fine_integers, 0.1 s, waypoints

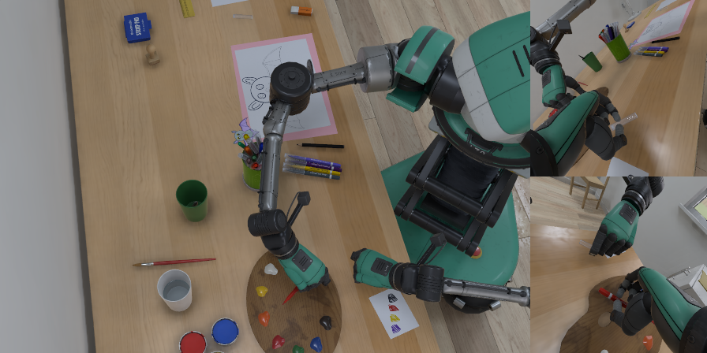R 611 -180 46, -4 1 -100, 10 99 0, 0, tips 18 35 107, 20 55 108, 6 45 63, -10 43 56, -22 42 51. L 519 -82 33, -9 -15 -98, -7 99 -15, 1, tips 17 -34 106, 19 -55 109, 6 -45 62, -10 -43 56, -22 -41 51. Camera 1096 22 1496, -39 -26 -88, -55 84 0
61051,-18016,4621,-1564,-30933,-72,0,1821,3528,10725,1957,5450,10847,625,4507,6278,-990,4334,5605,-2158,4152,5089,51889,-8232,3277,893,-30406,2327,85,1746,-3450,10649,1852,-5527,10878,647,-4542,6243,-983,-4285,5591,-2193,-4136,5109

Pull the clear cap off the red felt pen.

62913,-16528,3109,-1998,-30902,-83,0,1948,4376,10286,2071,4596,10326,703,4514,6314,-1026,4261,5636,-2156,4163,5155,50949,-9919,1755,1228,-30394,836,90,1733,-4146,10271,2022,-4759,10452,647,-4547,6238,-990,-4298,5556,-2161,-4139,5117
